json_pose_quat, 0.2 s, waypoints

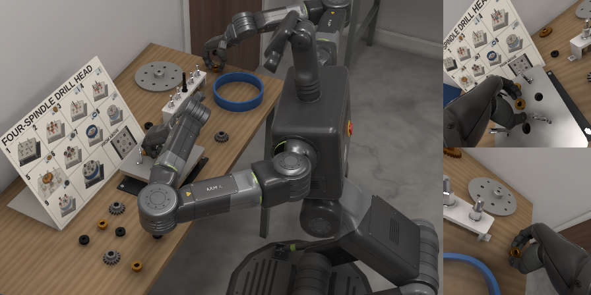R 411 -450 23, 0 0 -100, 94 -34 0, 20, tips 16 28 124, 24 62 125, 6 64 125, -10 41 59, -21 40 53. L 438 66 79, 0 -1 -100, -100 8 0, 37, tips 15 -20 125, 24 -73 126, 7 -72 126, -10 -40 66, -21 -39 59. Camera -45 1357 1391, 17 -71 -68, -97 -23 0
{"right": {"position": [0.411, -0.450, 0.023], "rotation": [0.001, 0.818, 0.575, 0.001], "gripper": 0.020, "thumb": [0.016, 0.028, 0.124], "index": [0.024, 0.062, 0.125], "middle": [0.006, 0.064, 0.125], "ring": [-0.010, 0.041, 0.059], "little": [-0.021, 0.040, 0.053]}, "left": {"position": [0.438, 0.066, 0.079], "rotation": [0.000, 0.677, -0.736, 0.003], "gripper": 0.037, "thumb": [0.015, -0.020, 0.125], "index": [0.024, -0.073, 0.126], "middle": [0.007, -0.072, 0.126], "ring": [-0.010, -0.040, 0.066], "little": [-0.021, -0.039, 0.059]}}

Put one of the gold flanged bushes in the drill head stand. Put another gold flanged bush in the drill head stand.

{"right": {"position": [0.411, -0.451, 0.029], "gripper": 0.005, "thumb": [0.016, 0.042, 0.121], "index": [0.023, 0.056, 0.123], "middle": [0.005, 0.055, 0.122], "ring": [-0.010, 0.042, 0.057], "little": [-0.021, 0.041, 0.051]}, "left": {"position": [0.439, 0.066, 0.082], "gripper": 0.039, "thumb": [0.015, -0.018, 0.125], "middle": [0.007, -0.073, 0.126], "ring": [-0.010, -0.041, 0.066]}}
